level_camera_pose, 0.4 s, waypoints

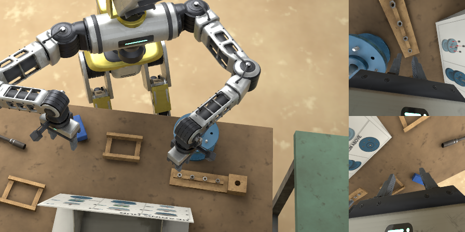R -257 1505 849, 0 100 0, -87 0 49, 65. L 114 1577 816, -1 100 0, -66 0 -75, 28. Base. Camera 2466, 5 84 53, 100 -6 0
R436876462500600500413500549065 L528894454499600500434500425028 B500500500

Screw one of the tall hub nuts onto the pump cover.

L527900452499600500439500421028
